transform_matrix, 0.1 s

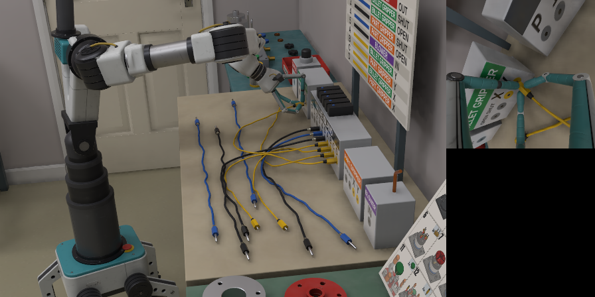R 750 -196 33, 71 -25 -66, -62 21 -75, 12, tips 0 -9 166, 12 7 165, -12 7 165. Base. Camera -250 -1905 877, 33 83 -45, 91 -40 -6
matrix: -0.326 -0.623 0.711 0.750 -0.945 0.215 -0.245 -0.196 0.000 -0.752 -0.659 0.033; gripper: 0.012; thumb: 0.000 -0.009 0.166; index: 0.012 0.007 0.165; middle: -0.012 0.007 0.165
base: 0.000 0.000 0.000

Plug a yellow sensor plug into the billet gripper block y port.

matrix: -0.326 -0.622 0.712 0.752 -0.945 0.216 -0.245 -0.197 -0.001 -0.753 -0.658 0.035; gripper: 0.000; thumb: 0.000 -0.006 0.164; index: -0.007 0.001 0.154; middle: 0.006 0.001 0.154
